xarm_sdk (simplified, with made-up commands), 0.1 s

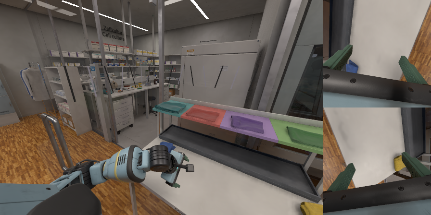R 466 -210 1020, 61 17 -78, 79 0 61, 105. L 468 200 1020, 61 -18 -77, -79 0 -62, 105. Base. Head 34 20. Camera 85 52 1485, 78 53 -34, 56 -83 0
right.set_servo_cartesian([466.4, -209.8, 1019.9, 141.7, -7.7, 95.8])
right.set_gripper_position(808)
left.set_servo_cartesian([468.0, 200.0, 1019.5, -141.4, -8.2, -96.2])
left.set_gripper_position(809)
base.move(0.0, 0.0, 0.0)
head.move(34.3, 20.2)

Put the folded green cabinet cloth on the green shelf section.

finish()
